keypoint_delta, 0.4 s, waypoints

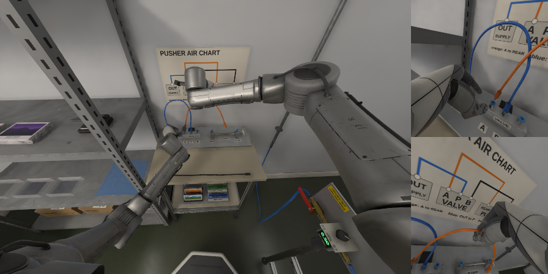R -9 365 660, 1 96 28, 39 -26 88, 0, tips 18 45 135, 19 56 136, 7 48 68, -11 47 60. L -161 559 623, 35 68 65, 77 18 -61, 15, tips 15 -29 134, 17 -72 136, 7 -47 80, -11 -43 71. Base. Head 3 44. Camera 669, 0 70 72, 100 0 0

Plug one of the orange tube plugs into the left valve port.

R500504499t502515495i501485494m500500500r500500500 L500499500502503497496501503t500500501i500500500m500500500r500500501 B501500500 E497496
